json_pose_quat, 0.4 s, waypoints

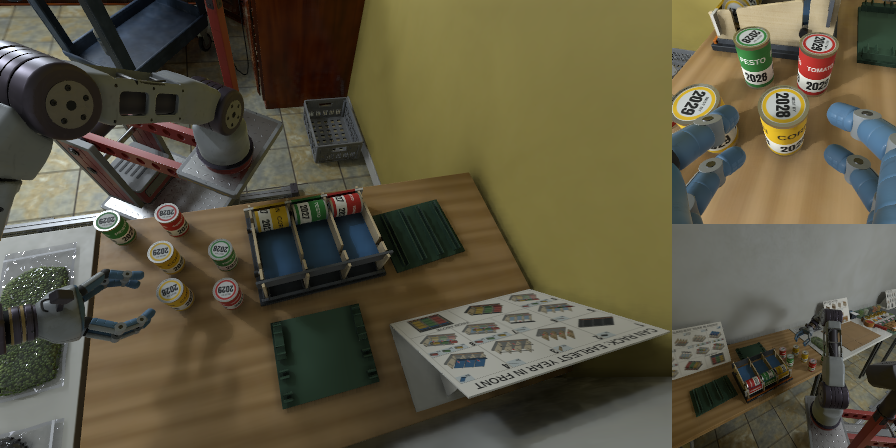R 441 -504 908, 54 63 -56, 75 -66 0, 66, tips 18 -41 147, 18 41 146, -18 41 147, -18 -40 146. Base. Camera 791 -529 1561, -6 47 -88, 93 34 12
{"arm": {"position": [0.441, -0.504, 0.908], "rotation": [0.195, -0.804, -0.365, -0.426], "gripper": 0.066, "thumb": [0.018, -0.041, 0.147], "index": [0.018, 0.041, 0.146], "middle": [-0.018, 0.041, 0.147], "ring": [-0.018, -0.040, 0.146]}, "base": [0.000, 0.000, 0.000]}

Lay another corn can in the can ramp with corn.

{"arm": {"position": [0.473, -0.470, 0.846], "rotation": [0.196, -0.804, -0.365, -0.427], "ring": [-0.018, -0.041, 0.146]}}
